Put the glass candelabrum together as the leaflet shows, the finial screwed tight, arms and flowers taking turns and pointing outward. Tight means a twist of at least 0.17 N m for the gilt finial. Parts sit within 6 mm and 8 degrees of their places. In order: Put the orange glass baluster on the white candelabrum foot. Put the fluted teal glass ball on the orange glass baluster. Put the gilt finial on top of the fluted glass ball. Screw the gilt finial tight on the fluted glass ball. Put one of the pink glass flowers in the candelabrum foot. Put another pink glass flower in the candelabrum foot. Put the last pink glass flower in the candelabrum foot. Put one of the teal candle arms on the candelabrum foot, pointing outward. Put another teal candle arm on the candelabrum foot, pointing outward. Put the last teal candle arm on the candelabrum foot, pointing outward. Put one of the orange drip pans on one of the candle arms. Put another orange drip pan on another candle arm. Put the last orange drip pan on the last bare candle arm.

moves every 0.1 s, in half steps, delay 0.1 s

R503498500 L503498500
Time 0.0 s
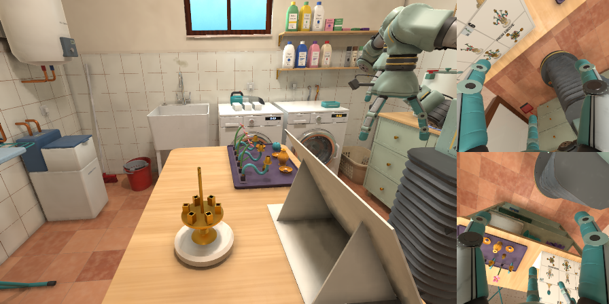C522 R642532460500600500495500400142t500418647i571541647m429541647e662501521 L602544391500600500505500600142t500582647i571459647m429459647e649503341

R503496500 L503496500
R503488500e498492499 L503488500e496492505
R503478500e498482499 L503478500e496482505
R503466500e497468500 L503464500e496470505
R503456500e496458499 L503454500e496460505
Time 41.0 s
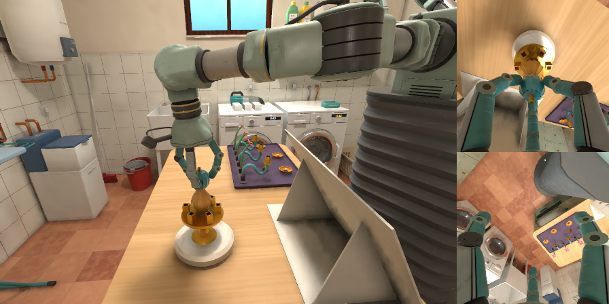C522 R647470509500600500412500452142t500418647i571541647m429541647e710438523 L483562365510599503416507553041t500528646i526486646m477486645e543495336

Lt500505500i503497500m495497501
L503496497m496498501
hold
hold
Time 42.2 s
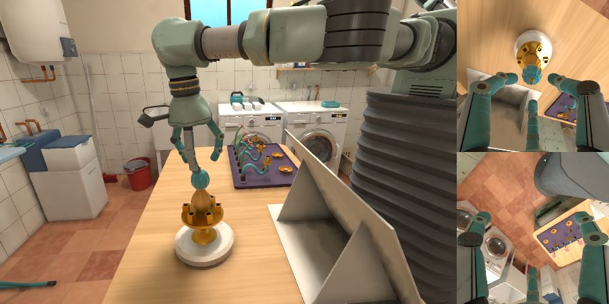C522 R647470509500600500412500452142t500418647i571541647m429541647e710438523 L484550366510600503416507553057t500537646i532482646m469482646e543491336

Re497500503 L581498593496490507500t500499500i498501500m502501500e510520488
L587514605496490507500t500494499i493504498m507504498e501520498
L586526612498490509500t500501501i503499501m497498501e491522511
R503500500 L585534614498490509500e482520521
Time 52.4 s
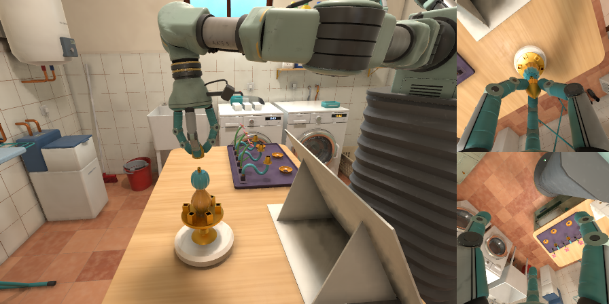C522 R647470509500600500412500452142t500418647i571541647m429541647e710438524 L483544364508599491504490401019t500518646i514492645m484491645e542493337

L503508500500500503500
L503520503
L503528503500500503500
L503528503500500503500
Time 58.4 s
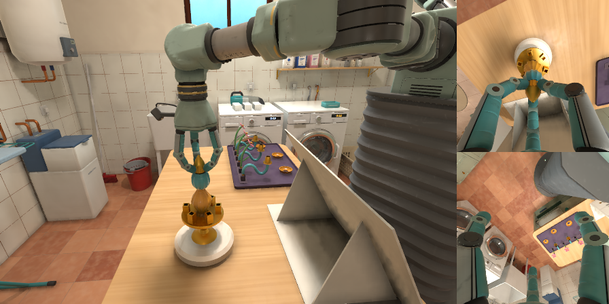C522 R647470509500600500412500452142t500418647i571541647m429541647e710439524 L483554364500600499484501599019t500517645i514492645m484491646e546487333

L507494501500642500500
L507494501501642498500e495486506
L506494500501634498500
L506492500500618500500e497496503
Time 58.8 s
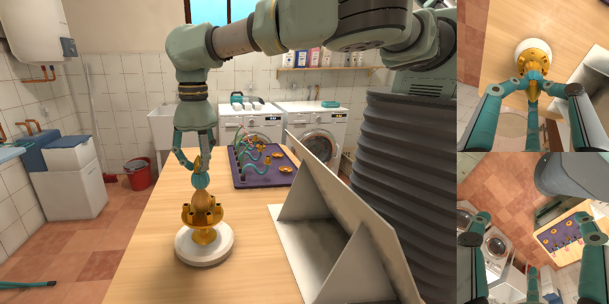C522 R647470509500600500412500452142t500418647i571541647m429541647e710439524 L483554365500600500562500579019t500517644i514492645m483491646e546484333

L506492500500580500500
L506492500500542500500
hold
hold
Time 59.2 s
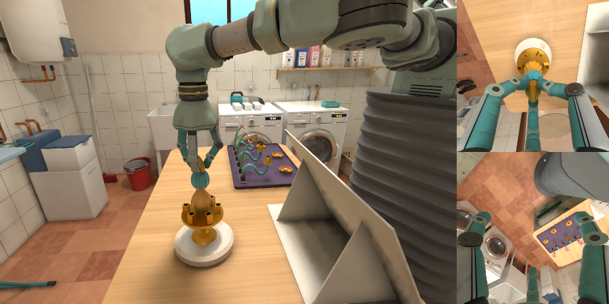C522 R647470509500600500412500452142t500418647i571541647m429541647e710439524 L483554365500600499590500544019t500517645i514492645m483491646e546483333

hold
Lt500486493i480509488m523514485
L506494500500502500500t500493497i489505495m512507494
Lt500499500i499500500m501500500
L506494500500482500500t500501500i501500500m499500500
L504494498500442500500t500502499i502499499m498499499
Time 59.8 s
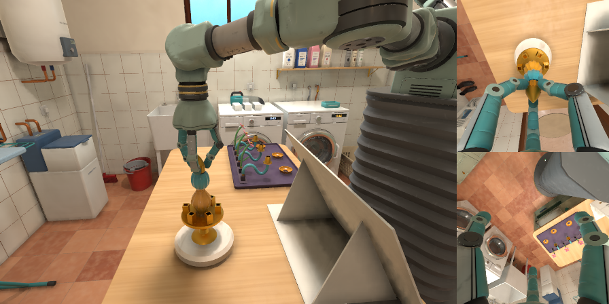C522 R647470509500600500412500452142t500418647i571541647m429541647e710439524 L483554365500600499590500543021t500518645i515491646m482490646e546483333

L504496498500402500500t500504499i502499499m498499499
L504496498502374501500t500509501i508495500m493497500e498516499
L504498498499360502500i509494500m493496500
L503496497499354502500t500506502i508496501
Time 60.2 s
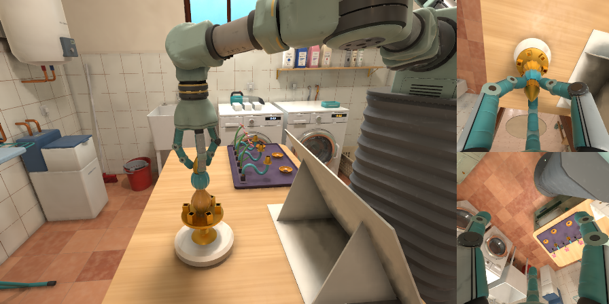C522 R647470509500600500412500452142t500418647i571541647m429541647e710438524 L483554365500600500562500578031t500523645i519489646m478488646e546484333

L503498500500352500500t500503501i503498501m498498500e495516503
L503498500500352500500t500502501
L503498500500352500500e496524502
L504496498499352502500t500501500
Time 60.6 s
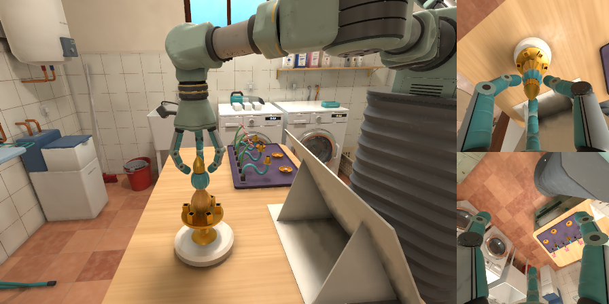C522 R647470509500600500412500452142t500418647i571541647m429541647e710438524 L483554365501600500482500598044t500529647i526485647m474485646e546486333

L503496500499352502500
L504496498499352502500e497520500
L503496500500352500500
L503496500500350500500
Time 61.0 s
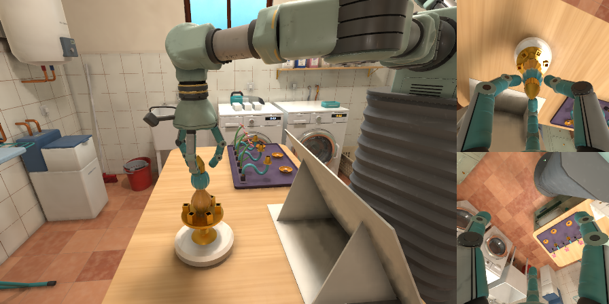C522 R647470509500600500412500452142t500418647i571541647m429541647e710438524 L483554365501600500414501551044t500530647i526485647m474485646e546489333

Re496500499 L503496500500350500500e499522502
L504498498500352500500
L504498498499352502500
L504496498500352500500e502524501
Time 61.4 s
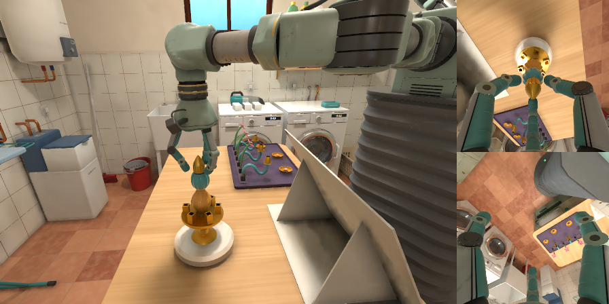C522 R647470509500600500412500452142t500418647i571541647m429541647e710438524 L483554365501600500405501468044t500530647i526485647m474485646e546493332

L503496500500352500500
L503496500500352500500
L503498500500352500500e495524506
L503498500499352502500
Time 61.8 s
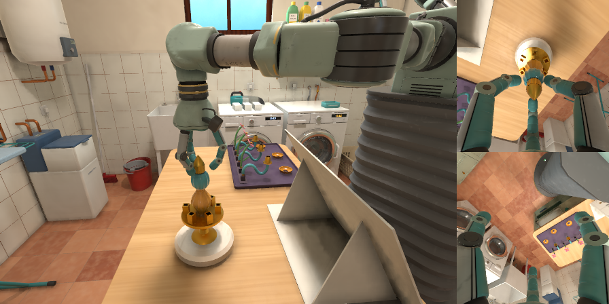C522 R647470509500600500412500452142t500418647i571541647m429541647e710438524 L483554365500600501463501407044t500530647i526485647m474485646e546496332

L503496500500350500500e498530506
L503496500500350500500
L504496498500356500500
L504496498500366500500e496524507
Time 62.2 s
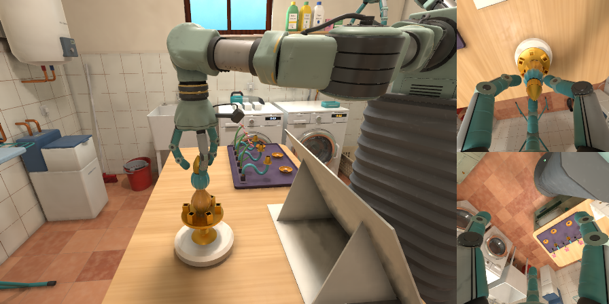C522 R647470509500600500412500452142t500418647i571541647m429541647e710438524 L483554365500600500546500411044t500530647i526485647m474485646e546501333

L503496500500396500500
L503496500500438500500
L503496500500472500500
hold
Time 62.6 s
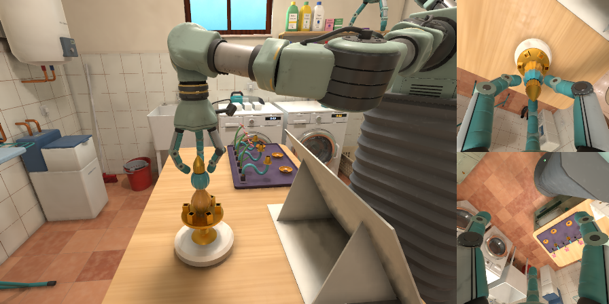C522 R647470509500600500412500452142t500418647i571541647m429541647e710438524 L483554365500600500590500457044t500530647i526485647m474485646e546504333

hold
hold
Lt500496500i496503500m503502500
Lt500488500i490507500m509505500
Lt500488500i489507500m510505500
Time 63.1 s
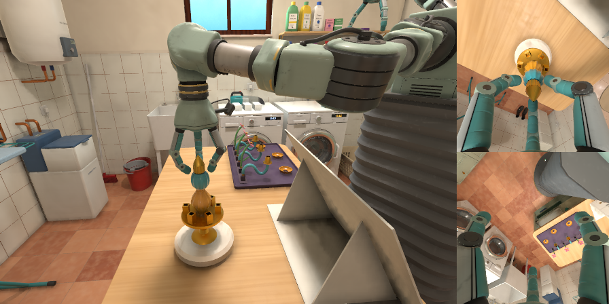C522 R647470509500600500412500452142t500418647i571541647m429541647e710438524 L483554365500600500592500461043t500529647i525485647m474485646e546504334

Lt500488500i489506500m510506500
Lt500499500i495503500m509505500
Lt500498499i498501499m501501499
Lt500488494i487508492m513508492
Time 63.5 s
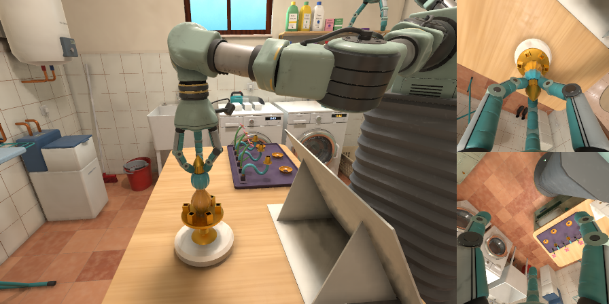C522 R647470509500600500412500452142t500418647i571541647m429541647e710438524 L483553365500600500592500461022t500519648i515491648m482489648e546504333

Lt500479489i476513484m523514484
L503498500500506500500
L503496500500538500500i478512486m522513486
L503496500500574500500
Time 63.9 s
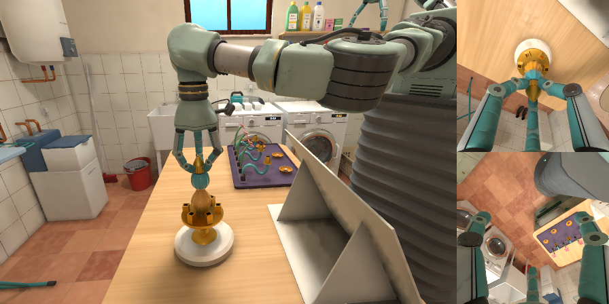C522 R647470509500600500412500452142t500418647i571541647m429541647e710438524 L483554365500600500592500460019t500517646i514493646m483490646e546504334

L503496500502608501500e498484499
L503496500502628501500
L503496500502638501500t500480490i477512485m524514485
L502496501500642500500t500478488i474513482m526516482e497474500
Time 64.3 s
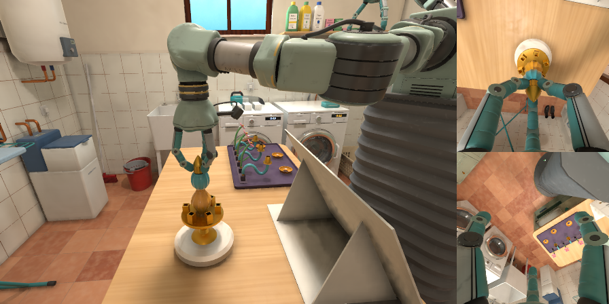C522 R647470509500600500412500452142t500418647i571541647m429541647e710438524 L484554364500600500560500420019t500517646i514493646m483490646e547502333

L502496501500642500500t500476486i472515479m529517479
L502496501500642500500t500474485i470515478m530518478e495480503
L502496501502642501500
L500496503502644501500
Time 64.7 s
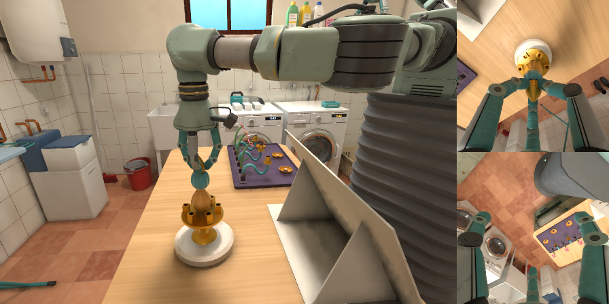C522 R647470509500600500412500452142t500418647i571541647m429541647e710439524 L484554364501600500482500402019t500517646i514493646m483490646e546497332

L502496504502644501500e495478503
L502496504500644500500
L505496504500642500500e496484505
L505496504501642498500
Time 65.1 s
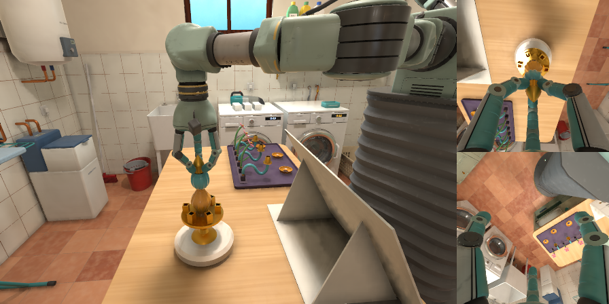C522 R647470509500600500412500452142t500418647i571541647m429541647e710438524 L483554364500600500415500447019t500517646i514493646m483490646e546494332

L505496504501642498500
L506496505501644498500e496484505
L506496505500644500500e497490503
L506496505500644500500
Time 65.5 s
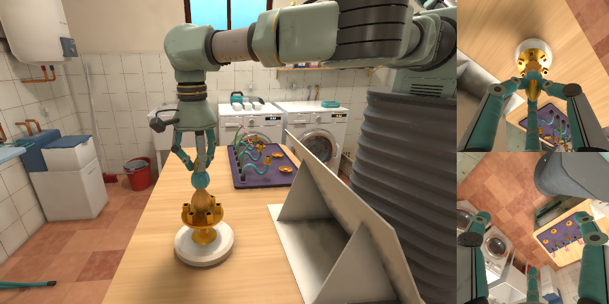C522 R647470509500600500412500452142t500418647i571541647m429541647e710438524 L483554364501600500403501526018t500517646i514493646m484490646e546490333

L506496505501642498500
L506496502501642498500t500475486i469514478m529520478
L506496502501642498500e496486505
L507496501501642498500
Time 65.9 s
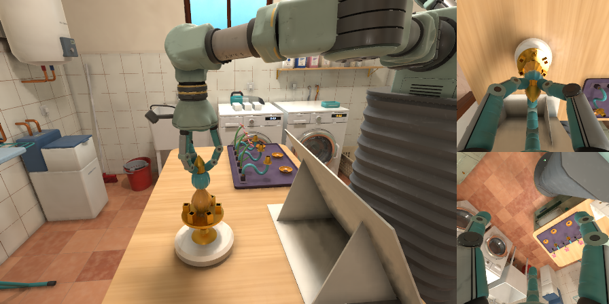C522 R647470509500600500412500452142t500418647i571541647m429541647e710438524 L483554364500600499454501589018t500516646i514493646m484489646e546487333

L507496501501642498500
L507496501500642500500e496490505
L508496499500642500500
L508496499500642500500
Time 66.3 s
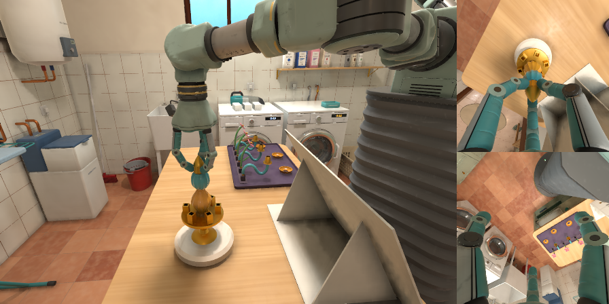C522 R647470509500600500412500452142t500418647i571541647m429541647e710438524 L483554365500600499534501594018t500516646i514493646m483489646e546485333

L507496498500634500500e496490505
L507496498500618500500
L505496497500580500500
L504496498500542500500
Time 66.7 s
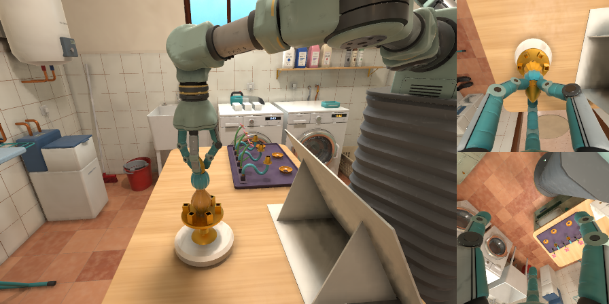C522 R647470509500600500412500452142t500418647i571541647m429541647e710438524 L483554365499600500590501543018t500516646i513492646m483490646e546483333

hold
hold
hold
hold
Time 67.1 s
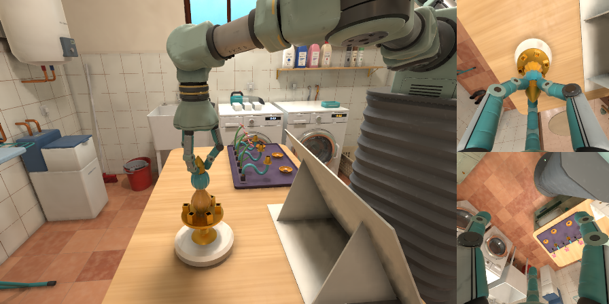C522 R647470509500600500412500452142t500418647i571541647m429541647e710438524 L483554365499600500597501525018t500516646i513492646m483490646e546482333

L504496498500502500500t500487494i483508491m516511491
L504496498500498500500t500499500i499500500m501500500
L504496498500462500500t500501500i501499500m499499500
L504496498500420500500t500502500i502499500m498499500e496512502
L503498497500382500500t500503499i502499499m497499499
